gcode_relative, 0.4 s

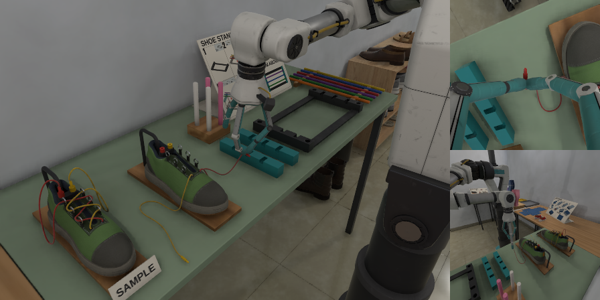R 403 -145 933, 5 -4 -100, 83 56 2, 70, tips 0 -4 199, 4 4 198, -99 57 192. Camera -10 487 1419, 51 -67 -54, -80 -61 1

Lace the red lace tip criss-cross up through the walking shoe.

G91 G1 X10.1 Y12.9 Z14.7 A-0.8 B-2.0 C-14.0 S66.2
